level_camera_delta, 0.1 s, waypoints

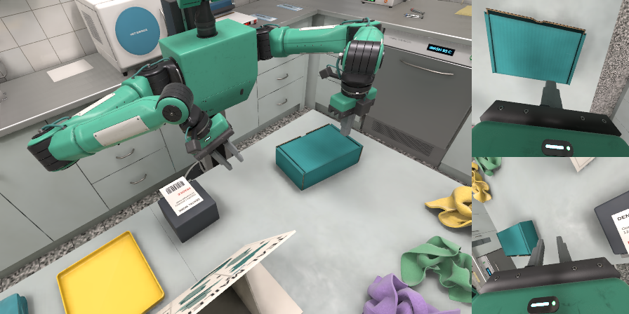R -53 477 493, 52 86 -4, -83 49 -27, 26. L 260 485 591, 0 100 0, 89 0 46, 0. Camera 625, -7 68 73, 100 10 0

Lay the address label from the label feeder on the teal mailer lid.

R440499499502508482500 L500500500499500500500
